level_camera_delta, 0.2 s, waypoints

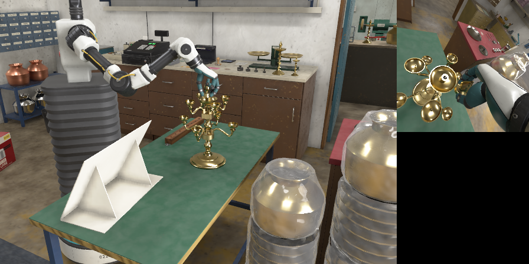R 35 384 1427, -5 100 -1, 98 5 22, 21, tips 15 28 124, 24 64 125, 5 63 125, -10 43 56, -22 42 51. Base. Camera 740, 0 37 93, 100 1 0

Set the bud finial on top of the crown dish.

R509491529511480496485t501518495i498488496m500492497r500500500l500500500 B500500500
